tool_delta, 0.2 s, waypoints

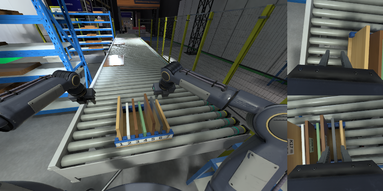R 100 364 470, -7 90 42, 99 0 17, 34. L -319 382 432, -7 91 41, 99 -1 17, 34. Base. Head 0 37. Camera 837, 0 61 80, 100 0 0

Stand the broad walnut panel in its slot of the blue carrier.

R478548489500499500500 L500500500500500500500 B500500500
